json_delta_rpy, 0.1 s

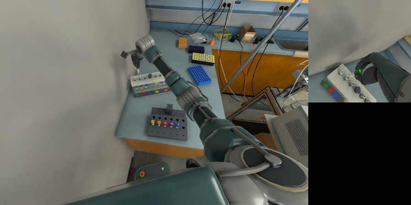R 713 -37 253, 5 1 -100, 96 29 5, 7, tips 15 36 124, 24 57 125, 6 59 125, -10 43 57, -22 42 52. Base. Head -13 58. Camera 123 -17 736, 51 -11 -85, -22 -98 0

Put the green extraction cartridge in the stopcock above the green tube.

{"arm": {"position": {"x": 7.9, "y": 4.1, "z": -0.9}, "rotation": {"roll": -0.3, "pitch": -0.2, "yaw": 0.1}, "grip": 0.00}}
